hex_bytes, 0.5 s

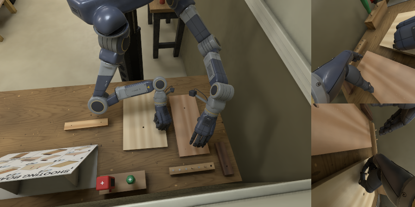R 32 799 275, -40 85 -34, 63 -1 -77, 0, tips 17 36 106, 19 53 108, 7 44 68, -10 42 60, -22 41 54. L 211 733 230, 0 100 0, 41 0 91, 96, tips 15 12 123, 21 -106 124, 4 -106 125, -13 -107 122, -28 -104 102. Base. Camera 819, 2 89 46, 100 -2 0

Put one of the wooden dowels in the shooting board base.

81B805816800800800FFD800800800800800800800800800800800800800800800800800800800800800000800800800800800800800800800800800800800800800800800800
